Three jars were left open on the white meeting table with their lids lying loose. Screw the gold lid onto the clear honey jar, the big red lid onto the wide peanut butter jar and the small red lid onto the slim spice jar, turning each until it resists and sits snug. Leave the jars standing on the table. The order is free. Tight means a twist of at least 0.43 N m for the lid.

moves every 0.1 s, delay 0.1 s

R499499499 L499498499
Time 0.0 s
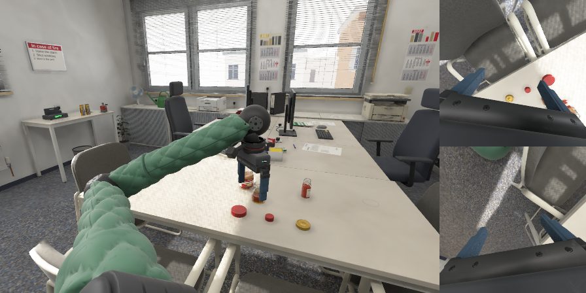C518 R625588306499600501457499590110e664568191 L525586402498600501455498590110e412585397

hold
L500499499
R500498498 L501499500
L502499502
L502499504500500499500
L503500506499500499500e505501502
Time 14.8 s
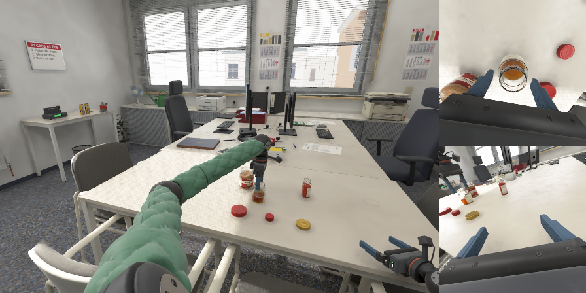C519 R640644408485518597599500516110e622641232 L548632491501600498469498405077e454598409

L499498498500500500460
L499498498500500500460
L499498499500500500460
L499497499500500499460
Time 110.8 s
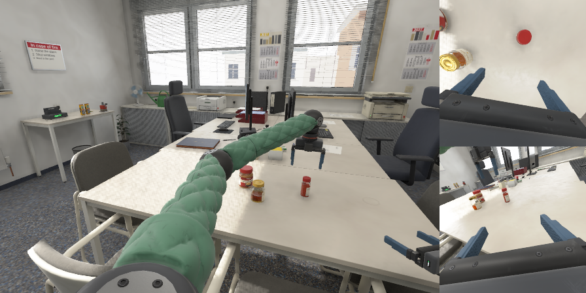C519 R643623390484517597599499516110e636635214 L600603483502600502594499465110e495571415

hold
hold
hold
hold
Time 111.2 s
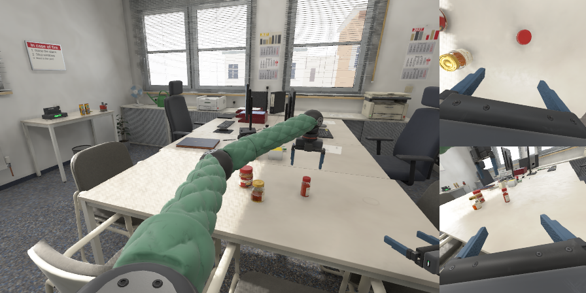C519 R643623390484517597599499516110e636635214 L600603483502600502594499465110e495571415

done
